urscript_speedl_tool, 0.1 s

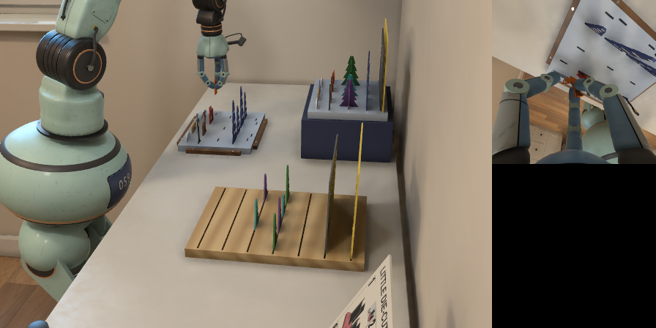R -105 589 1804, 2 100 3, -15 4 -99, 16, tips 0 -32 146, 7 5 145, -6 4 145. Base. Camera 712, -1 43 90, 100 3 0

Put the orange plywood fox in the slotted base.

speedl(in_tool([-0.016, -0.065, 0.135, 0.00, 0.00, 0.00]), a=5)
rq_move(216)
set_thumb([0.000, 0.000, 0.000])
set_index([0.000, 0.000, 0.000])
set_middle([0.000, 0.000, 0.000])
set_base([0.000, 0.000, 0.00])
